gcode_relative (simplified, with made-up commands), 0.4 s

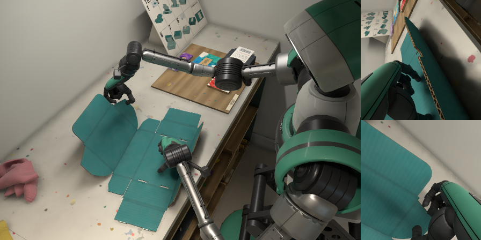R 672 -128 94, -25 12 -96, 97 -2 -25, 25, tips 16 16 107, 18 67 103, 6 43 74, -10 40 66, -21 39 59. L 455 11 15, 44 -3 -90, 0 100 -3, 45, tips 9 -6 123, 15 -88 124, 6 -44 74, -10 -40 66, -21 -39 60. Base. Camera 230 690 906, 18 -69 -70, -96 -28 2

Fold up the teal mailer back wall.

T1 G91 G1 X-34.4 Y0.0 Z36.5 A5.3 B5.8 C-1.6 S28.1
T1 M100 (index) -2.3 13.8 5.4
T2 G91 G1 X0.0 Y0.0 Z0.0 A0.0 B0.0 C0.0 S49.0
T2 M100 (thumb) -0.4 1.3 -0.7
T2 M100 (index) -0.3 -1.4 -0.3
M100 (base) -0.4 0.0 0.0
